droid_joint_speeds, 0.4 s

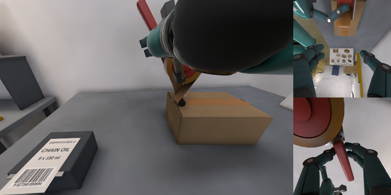R joints 70 38 -72 126 -20 -96 -23, 519 -38 1086, 100 7 -2, -7 94 -34, 17, tips 0 -19 145, 12 12 146, -12 17 146. L joints 108 24 -53 49 -70 89 54, 528 -104 1201, -6 -57 -82, 100 -2 -6, 86, tips 0 53 145, 12 -50 146, -12 -51 146. Torso joints 484. Base. Head 0 26. Camera 200 0 1072, 90 0 -44, 0 -100 0

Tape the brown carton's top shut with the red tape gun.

[0.29, -0.33, -0.22, -0.29, 0.17, -0.18, -0.55, 0.99, 0.000, 0.000, 0.000, 0.000, 0.000, 0.000, 0.000, 0.000, 0.000, 0.00, 0.01, 0.00, 0.01, 0.00, 0.00, 0.01, 0.32, 0.000, 0.000, 0.000, 0.000, 0.000, 0.000, 0.000, 0.000, 0.000, 0.000, 0.000, 0.000, 0.000, 0.00, 0.00]
